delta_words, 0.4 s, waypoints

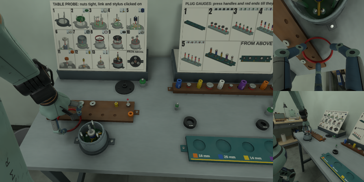R -272 536 378, 1 98 18, -88 9 -46, 74, tips 0 -46 146, 38 21 146, -40 22 146. Base. Camera 1467, -2 72 69, 100 2 0

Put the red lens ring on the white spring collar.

R right 68 up 115 near 45 tipnear 7 close 15t500511498i483491495m518491496
